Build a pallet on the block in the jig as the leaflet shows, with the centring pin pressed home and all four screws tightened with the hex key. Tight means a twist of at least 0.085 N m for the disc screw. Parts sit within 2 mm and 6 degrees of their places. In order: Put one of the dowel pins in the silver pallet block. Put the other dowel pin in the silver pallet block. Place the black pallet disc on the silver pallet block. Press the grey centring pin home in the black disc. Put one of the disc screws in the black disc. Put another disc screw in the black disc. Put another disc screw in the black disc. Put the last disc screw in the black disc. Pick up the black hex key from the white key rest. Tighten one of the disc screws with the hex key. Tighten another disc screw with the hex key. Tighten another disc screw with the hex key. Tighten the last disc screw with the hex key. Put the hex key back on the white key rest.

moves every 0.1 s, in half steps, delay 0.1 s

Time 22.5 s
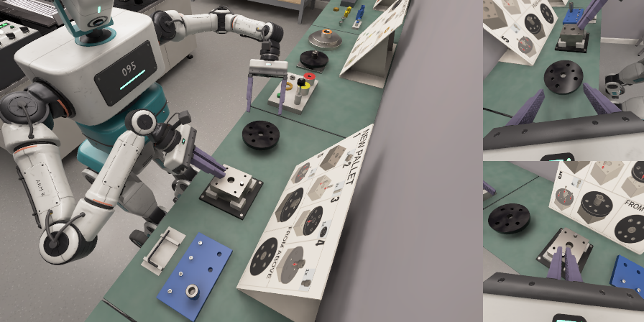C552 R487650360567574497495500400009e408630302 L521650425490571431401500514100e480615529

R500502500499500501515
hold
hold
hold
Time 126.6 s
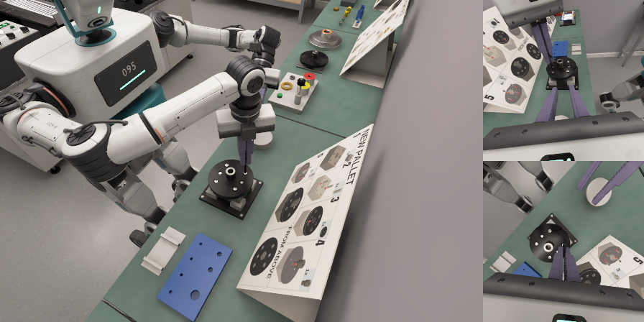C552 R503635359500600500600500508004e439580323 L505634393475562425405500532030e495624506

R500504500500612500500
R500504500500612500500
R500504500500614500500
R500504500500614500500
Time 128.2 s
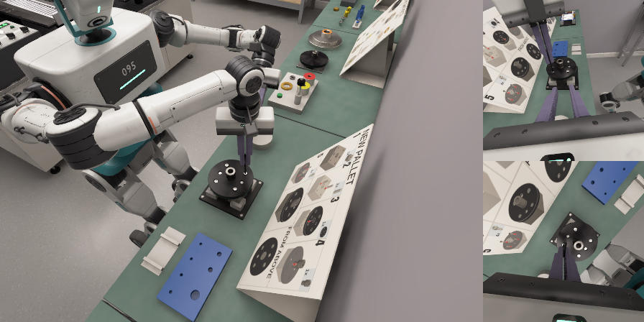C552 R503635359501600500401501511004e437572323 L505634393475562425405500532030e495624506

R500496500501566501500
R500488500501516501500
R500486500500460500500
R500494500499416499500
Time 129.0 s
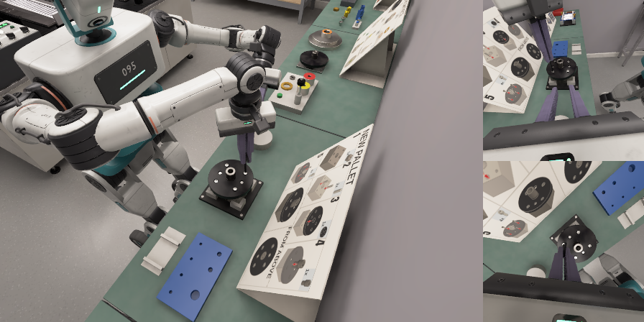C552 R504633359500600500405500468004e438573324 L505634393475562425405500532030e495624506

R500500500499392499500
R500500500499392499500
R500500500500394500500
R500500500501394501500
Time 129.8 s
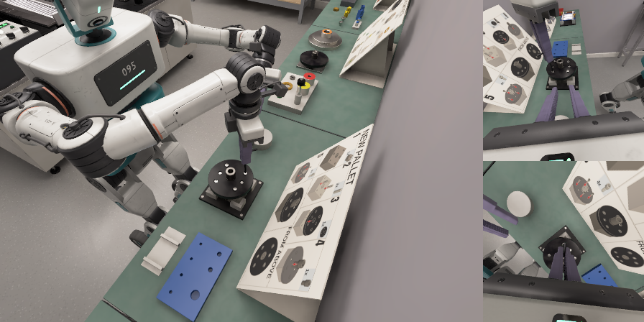C552 R503633359500600500536500407004e439577323 L505634393475562425405500532030e495624506

R500500500500392500500
R500500500500392500500
R500500500500392500500
R500500500500394500500
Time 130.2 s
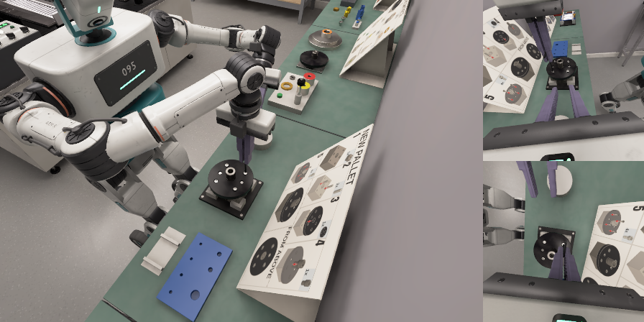C552 R504633359500600500593500463004e439579323 L505634393475562425405500532030e495624506

R499500501500394500500
R499500501500392500500
R500500500500392500500
R501500499500392500500
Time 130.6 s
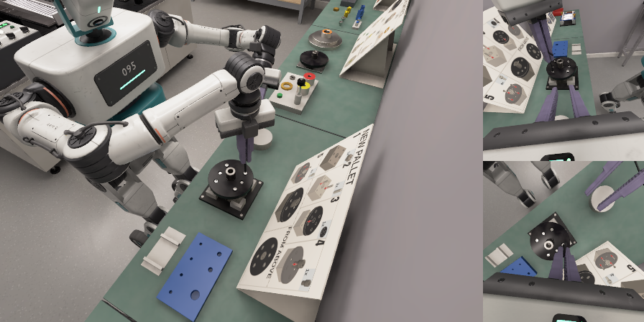C552 R503633360500600500591500541004e439581323 L505634393475562425405500532030e495624506

R500500500500392500500
R500500500500392500500
R500500500499392499500
R500502500499400499500
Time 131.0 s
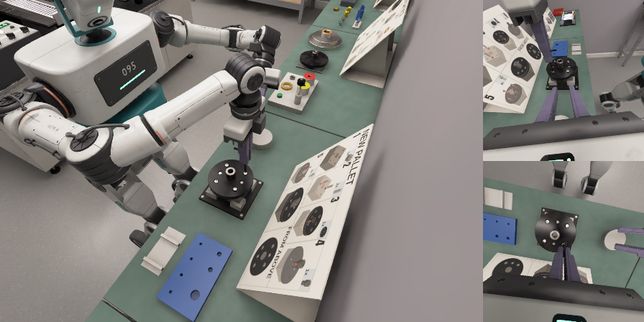C552 R503633359500600501533499595004e440582323 L505634393475562425405500532030e495624506

R499508499499438501500
R500514500499478501500
R500512500
hold
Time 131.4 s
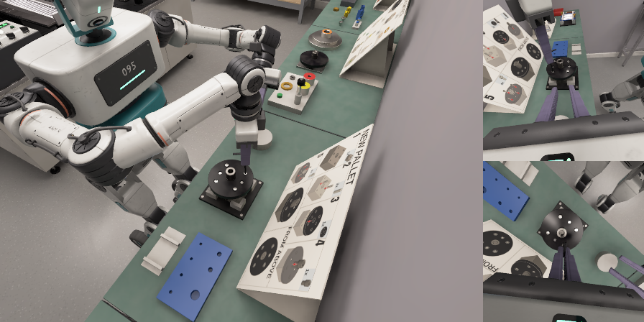C552 R503635359500600499495501600005e440583323 L505634393475562425405500532030e495624506

hold
R500504500501548501500e497492500
R500504500500594500500
R500504500500610500500
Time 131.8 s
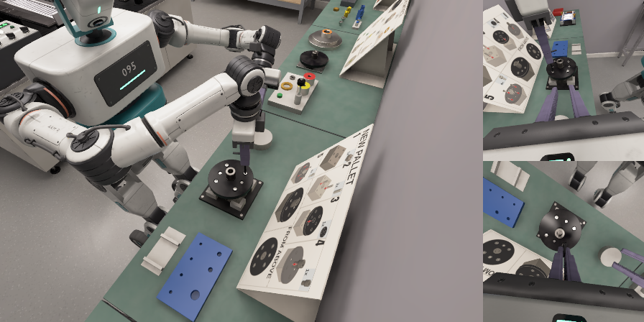C552 R503635359500600500518500598004e440583323 L505634393475562425405500532030e495624506

R500504500500612500500
R500504500501614499500
R500504500500612500500
R501504501501612501500
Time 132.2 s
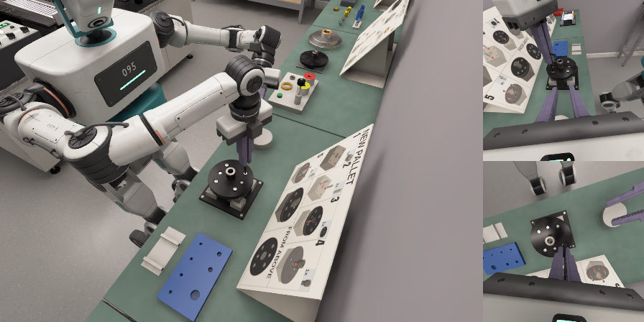C552 R503635359500600499585500553004e439581322 L505634393475562425405500532030e495624506

R501504501500614500500
R500504500501614499500
R500504500501612499500
R501504501500612500500
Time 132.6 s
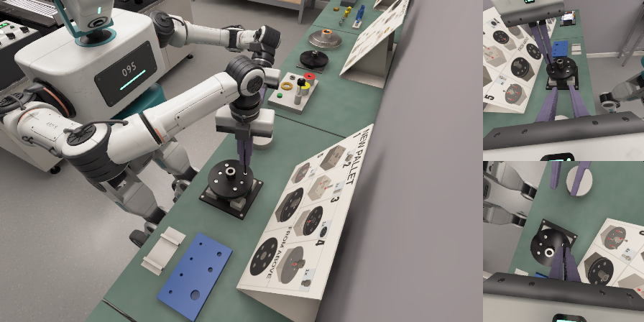C552 R503635359500600500596500473004e439580323 L505634393475562425405500532030e495624506

R501504501500612500500
R500504500500614500500
R500504500501614499500
R500504500500612500500
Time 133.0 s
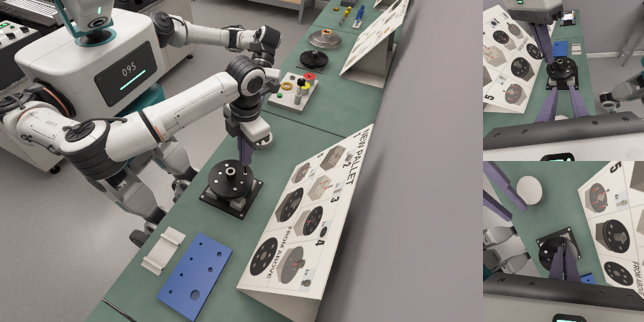C552 R503635359500600500544500410004e439579323 L505634393475562425405500532030e495624506

R501504501500612500500
R500504500500614500500
R500504500500614500500
R500504500500612500500
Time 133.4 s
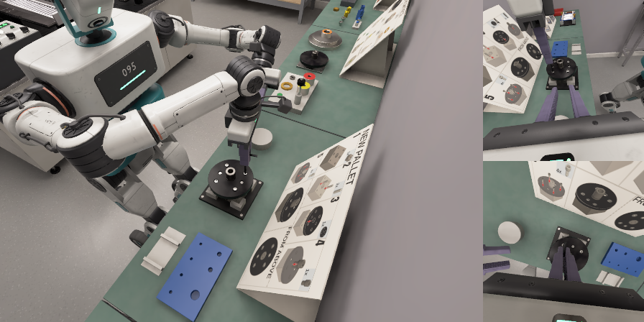C552 R503635359500600500463500407004e439577323 L505634393475562425405500532030e495624506

R500504500500612500500
R500504500500612500500
R500504500500614500500e497484503
R500504500500614500500
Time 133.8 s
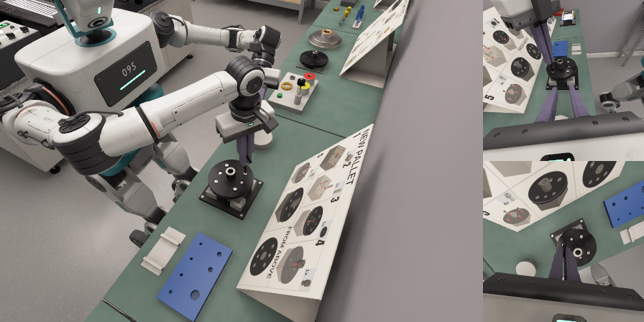C552 R503635359500600500407500464004e438575323 L505634393475562425405500532030e495624506

R500502500500604500500
R500496500500566500500
R500488500500518500500
R500486500500460500500
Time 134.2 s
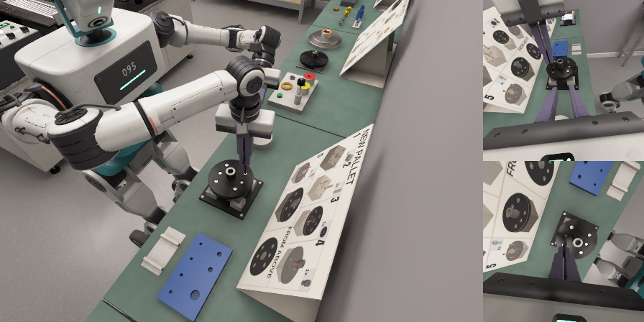C552 R503635359500600500403500523004e437573324 L505634393475562425405500532030e495624506

R500494500500416500500
R501500499500396500500
R501500499500392500500
R500500500500392500500
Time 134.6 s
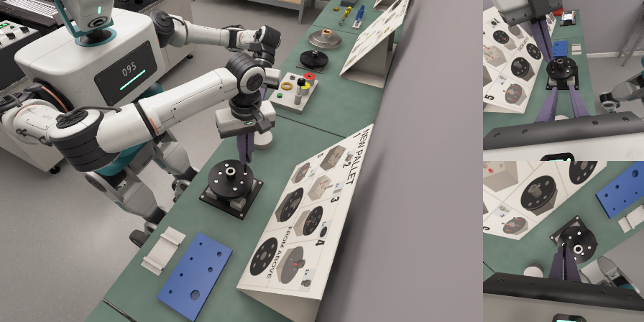C552 R504634359500600500407500462004e438574323 L505634393475562425405500532030e495624506

R499500501500392500500
R501500501500392500500
R500500500500394500500
R500500500500394500500
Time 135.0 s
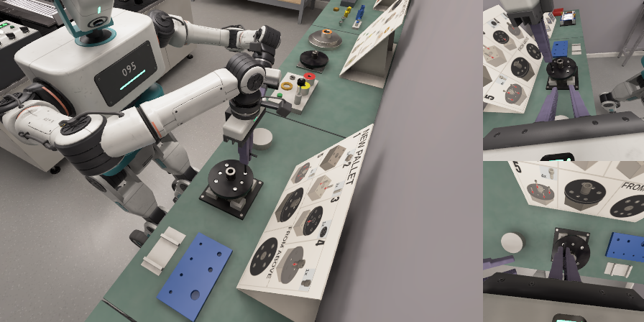C552 R504634359500600500464500407004e438576323 L505634393475562425405500532030e495624506

R500500500500392500500
R500502500500392500500
R500500500500392500500
R500500500500392500500
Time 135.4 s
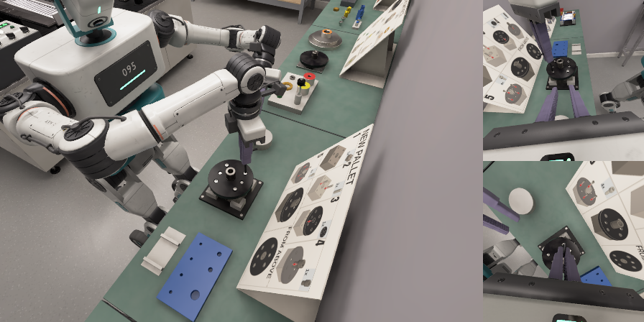C552 R504634359500600500542500409004e439578323 L505634393475562425405500532030e495624506

R499500501500392500500
R499500501500392500500
R500500500500394500500
R500500500500394500500
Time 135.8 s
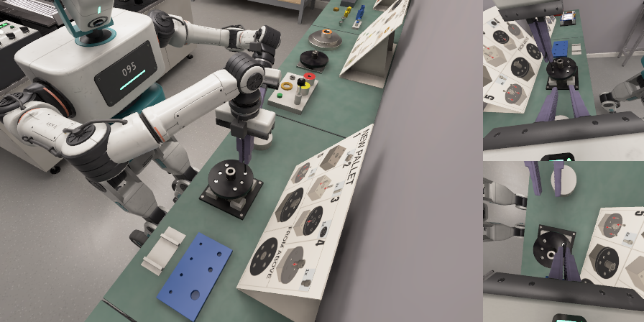C552 R503634359500600500595500468004e439580323 L505634393475562425405500532030e495624506

R500500500500392500500
R500500500500392500500
R500500500500392500500
R500500500499392501500
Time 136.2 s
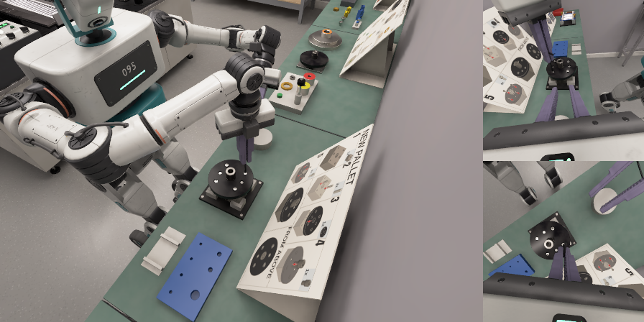C552 R503634359500600500588500547004e439581323 L505634393475562425405500532030e495624506

R500500500499392501500
R500500500500392500500
R499500499500392500500
R500500497500394500500
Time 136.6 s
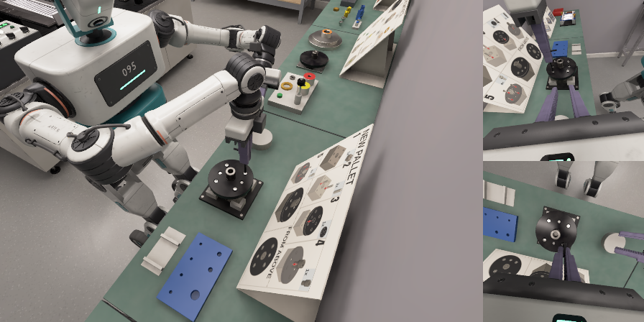C552 R503634360500600500536500593004e440582323 L505634393475562425405500532030e495624506

R500502500500400500500
R500508500500438500500
R500514500500478500500
R500512500
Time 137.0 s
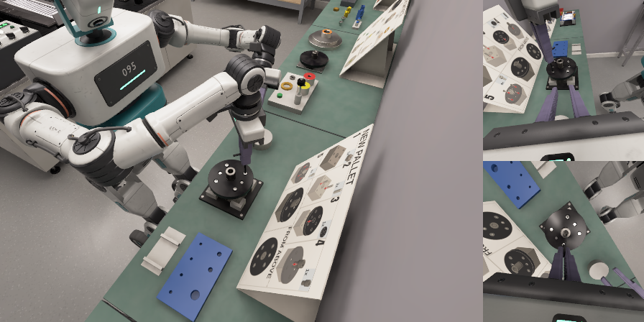C552 R503635359500600500470500595004e440584323 L505634393475562425405500532030e495624506

hold
R500504500500500500500
hold
R500504500500508500500
R500504500500548500500
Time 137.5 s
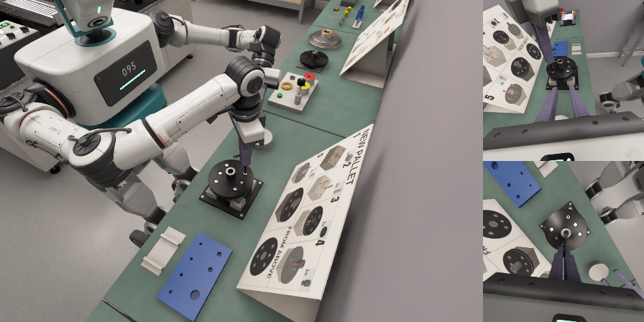C552 R503635359500600500469500595004e440584322 L505634393475562425405500532030e495624506

R500504500500588500500
R500504500500608500500e496488499
R500504500500612500500
R500504500500612500500
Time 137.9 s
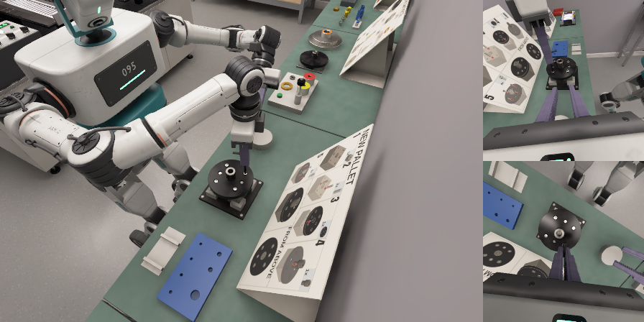C552 R503635359500600500522500597004e440583322 L505634393475562425405500532030e495624506

R500504500501614501500
R500504500501614501500
R500504500500612500500
R501504501500612500500
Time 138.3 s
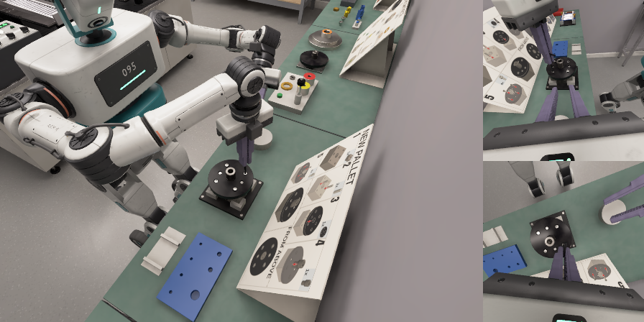C552 R503635359500600500587500549004e439581322 L505634393475562425405500532030e495624506

R501504501500614500500
R500504500500614500500
R500504500501612499500
R500504500501612499500
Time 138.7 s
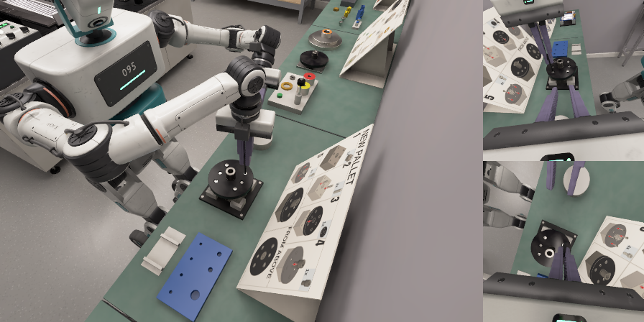C552 R503636359500600500595500468004e439580323 L505634393475562425405500532030e495624506

R501504501500612500500
R501504501500614500500
R500504500500614500500
R501504499500612500500
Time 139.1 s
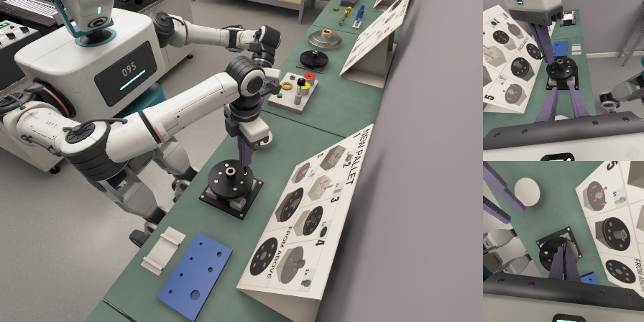C552 R503636359500600500540500408004e439579323 L505634393475562425405500532030e495624506

R501504499500612500500
R500504500500614500500
R500504500500614500500
R500504500500612500500
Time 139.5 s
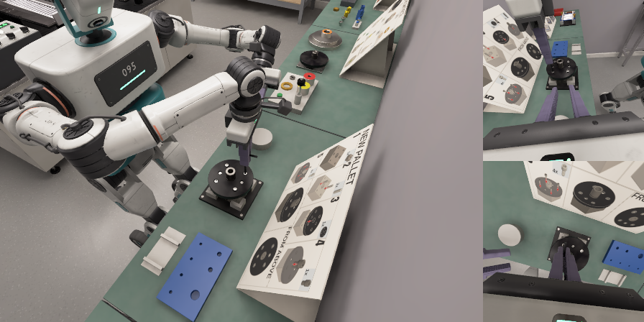C552 R503636359500600500459500409004e439578323 L505634393475562425405500532030e495624506

R500504500500612500500
R500504500500612500500
R500504500500614500500
R500504500500614500500
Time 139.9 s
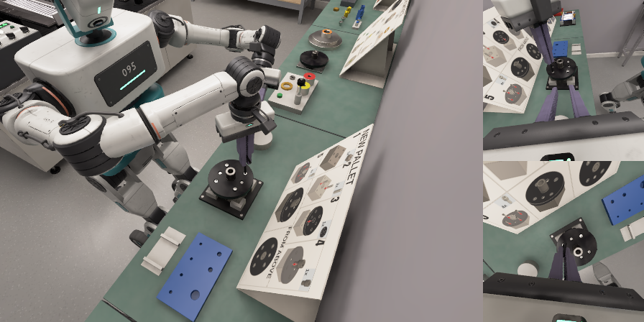C552 R503636359500600500405500469004e438576323 L505634393475562425405500532030e495624506

R500502500500604500500
R500496500500566500500
R500488500500518500500
R500486500500460500500
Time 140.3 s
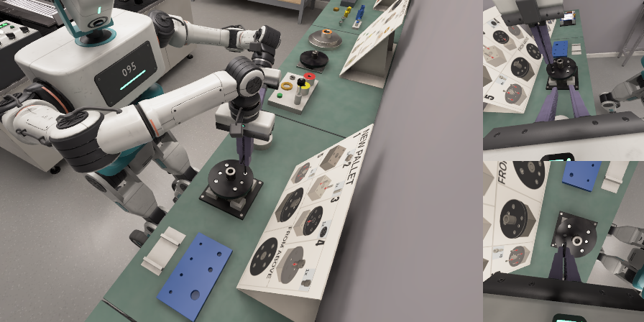C552 R503636359500600500407500537004e438574323 L505634393475562425405500532030e495624506

R500494500500416500500
R501500499500396500500
R501500499500392500500
R500500500500392500500
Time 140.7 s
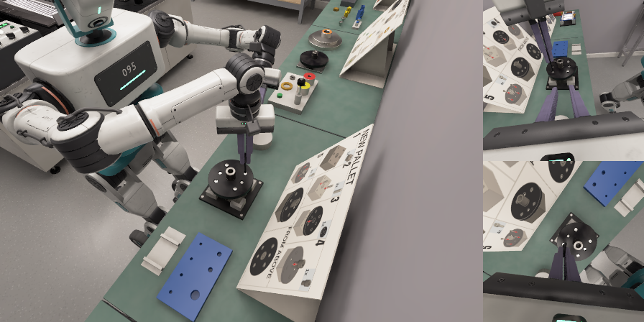C552 R503634359500600500401500487004e438575323 L505634393475562425405500532030e495624506

R501500501500394500500
R501500501500394500500
R500500500500392500500
R499500501500392500500
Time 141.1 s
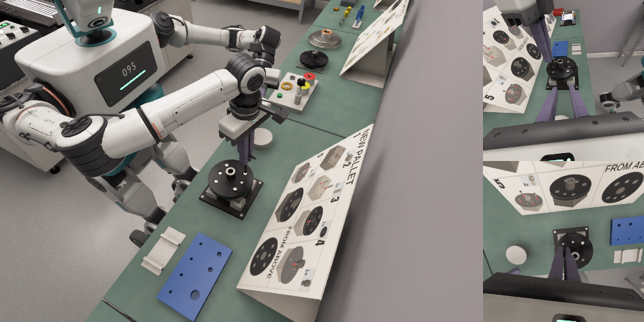C552 R504634359500600500441500419004e439577323 L505634393475562425405500532030e495624506

R499500501500392500500
R500500500500392500500e500500500
R500500500500392500500
R500500500500392500500
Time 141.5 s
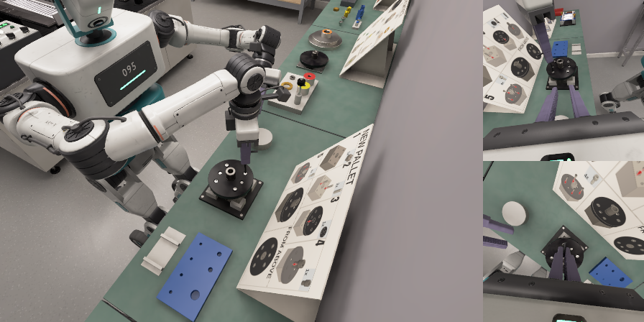C552 R503634359500600500518500402004e439578323 L505634393475562425405500532030e495624506

R500502500500392500500
R500500500500392500500
R500500500500394500500
R500500500500394500500
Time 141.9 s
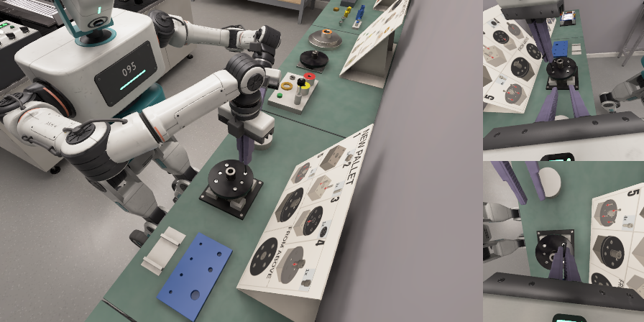C552 R503634359500600500584500446004e439580323 L505634393475562425405500532030e495624506

R500500500500392500500
R500500500500392500500
R499500499500392500500
R500500500500392500500
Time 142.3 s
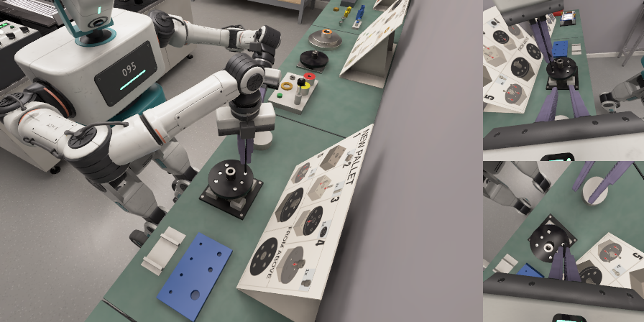C552 R504634359500600500599500513004e439581323 L505634393475562425405500532030e495624506

R500500500500392500500
R500500500499392501500
R500500500500394500500
R500500500500394500500
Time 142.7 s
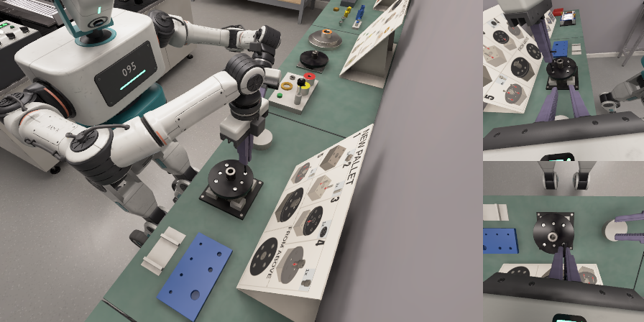C552 R503634359500600500550500587004e440582323 L505634393475562425405500532030e495624506

R499502499499400499500
R500508500499436499500
R500514500
R500512500
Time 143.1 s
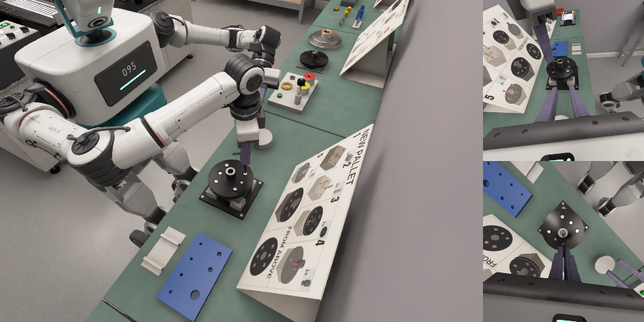C552 R503634359500600500488500599004e440584322 L505634393475562425405500532030e495624506

R500504500500500500500
hold
hold
R500504500501544501500
R500504500501586501500
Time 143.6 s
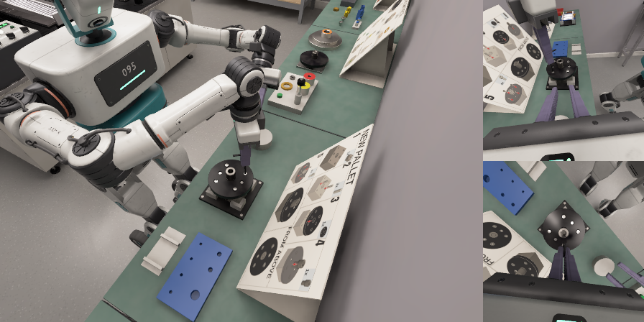C552 R503636359500600500484500599004e440584322 L505634393475562425405500532030e495624506

R500504500500602500500
R500504500500604500500
R500504500500604500500
R500504500501604501500
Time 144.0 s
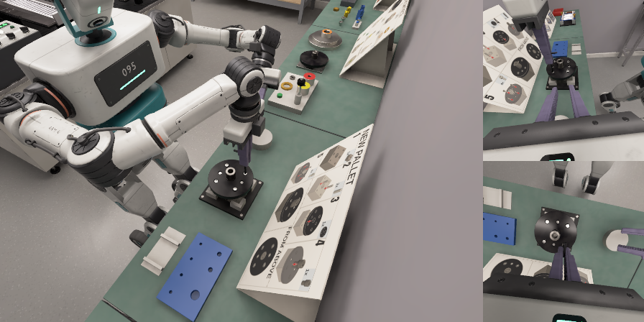C552 R503636359500600500550500586004e440584322 L505634393475562425405500532030e495624506

R500504500500604500500
R501504501500604500500
R501504501500604500500e497490500
R500504500500604500500
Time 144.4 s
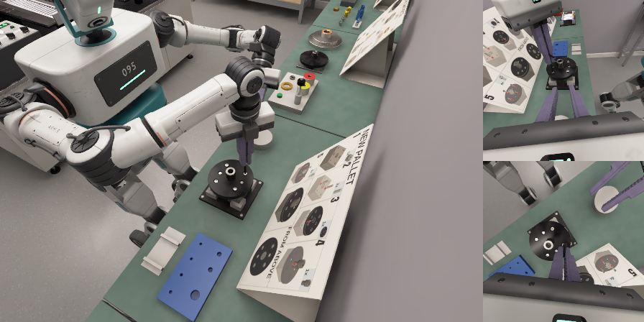C552 R503636359500600500593500536004e440583322 L505634393475562425405500532030e495624506

R500504500500606500500
R500504500501604499500
R501504501501604499500
R501504501500604500500
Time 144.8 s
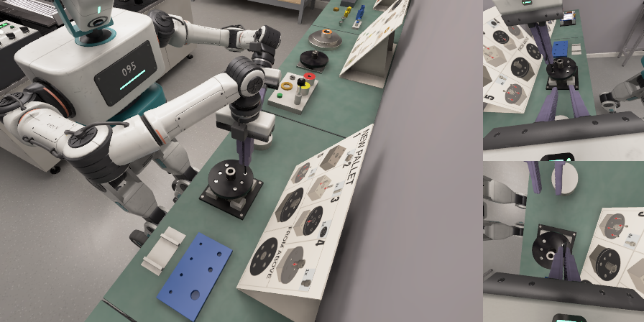C552 R503636359500600500588500452004e439581322 L505634393475562425405500532030e495624506

R501504501500604500500
R500504500500604500500
R501504499501604499500
R501504499501604499500
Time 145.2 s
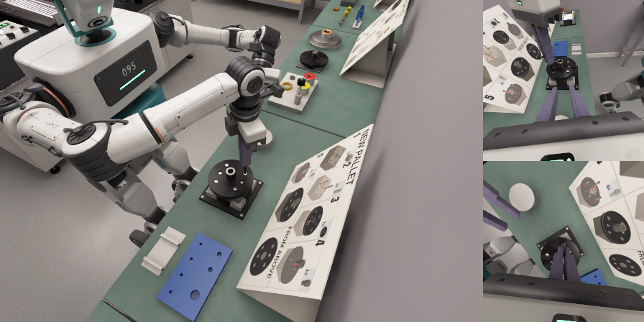C552 R503636359500600499530499404004e439580323 L505634393475562425405500532030e495624506

R501504499500604500500
R500504500500604500500
R500504500500604500500
R500504500500604500500
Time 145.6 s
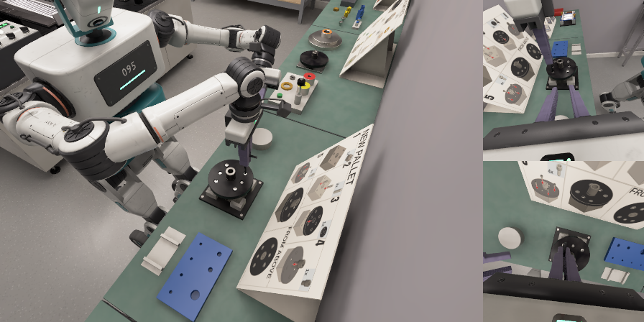C552 R503636359500600500455500411004e439578322 L505634393475562425405500532030e495624506

R501504499500604500500
R500504500500602500500
R500504500500594500500
R500504500500582500500
